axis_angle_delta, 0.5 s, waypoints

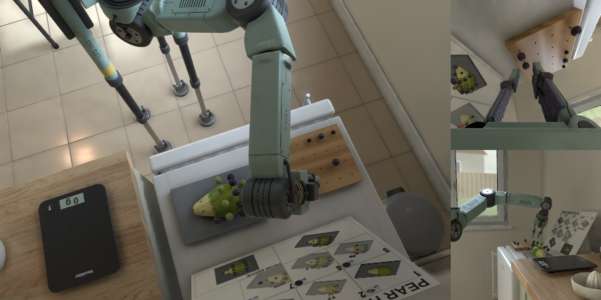R 816 81 951, 5 50 -86, -78 56 28, 25. Base. Camera 861 -132 1699, -30 14 -94, 59 81 -6

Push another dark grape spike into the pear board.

position: 0.6 2.5 -3.3; rotation: -0.42 -0.47 0.78 10.4
base: 0.0 0.0 0.0
